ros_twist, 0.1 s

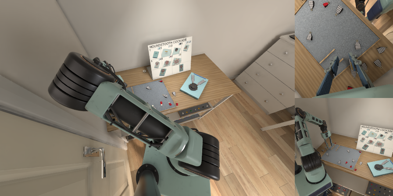R 345 400 93, 7 -22 -97, -100 -3 -7, 40. Base. Camera -14 150 730, 50 11 -86, 22 -98 0

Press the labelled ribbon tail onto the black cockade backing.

twist: {linear: {x: -0.078, y: 0.139, z: -0.066}, angular: {x: 0.01, y: -0.02, z: -0.15}}
gripper: {position: 0.040}
cmd_vel: {linear: {x: 0.000, y: 0.000}, angular: {z: 0.00}}
